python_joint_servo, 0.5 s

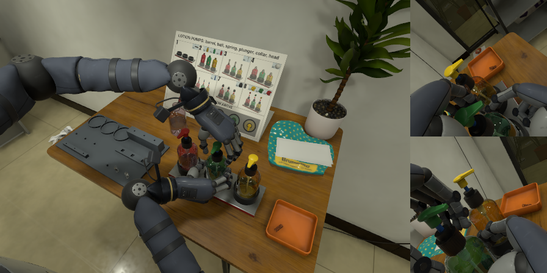R joints 14 -1 -55 100 -68 -109 153, 493 -79 82, 93 -14 -35, -14 -99 0, 53, tips 15 13 125, 24 81 125, 7 81 125, -10 40 59, -21 40 54. L joints 86 17 -91 84 108 -57 -38, 498 -78 137, 0 0 -100, 14 99 0, 52, tips 15 -14 125, 21 -80 125, 4 -80 125, -13 -81 122, -27 -82 109. Torso joints 621. Base. Camera 136 -197 604, 64 27 -72, 37 -93 -1
right.servo_j([0.248, -0.019, -0.967, 1.746, -1.178, -1.908, 2.665])
right.gripper.move(0.053)
right.move_thumb(0.015, 0.013, 0.125)
right.move_index(0.024, 0.081, 0.125)
right.move_middle(0.007, 0.081, 0.125)
right.move_ring(-0.010, 0.040, 0.059)
right.move_little(-0.021, 0.040, 0.054)
left.servo_j([1.499, 0.293, -1.587, 1.469, 1.883, -0.986, -0.655])
left.gripper.move(0.052)
left.move_thumb(0.015, -0.014, 0.125)
left.move_index(0.021, -0.080, 0.125)
left.move_middle(0.004, -0.080, 0.125)
left.move_ring(-0.013, -0.081, 0.122)
left.move_little(-0.027, -0.082, 0.109)
torso.move(0.621)
base.move(0.000, 0.000, 0.000)

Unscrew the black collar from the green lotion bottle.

right.gripper.move(0.039)
right.move_thumb(0.018, 0.056, 0.111)
right.move_index(0.022, 0.059, 0.122)
right.move_middle(0.006, 0.058, 0.118)
right.move_ring(-0.011, 0.042, 0.056)
right.move_little(-0.021, 0.041, 0.052)
left.servo_j([1.499, 0.292, -1.588, 1.471, 1.881, -0.985, -0.651])
left.gripper.move(0.026)
left.move_thumb(0.015, -0.028, 0.125)
left.move_index(0.021, -0.068, 0.125)
left.move_middle(0.004, -0.068, 0.125)
left.move_ring(-0.013, -0.068, 0.122)
left.move_little(-0.027, -0.068, 0.109)
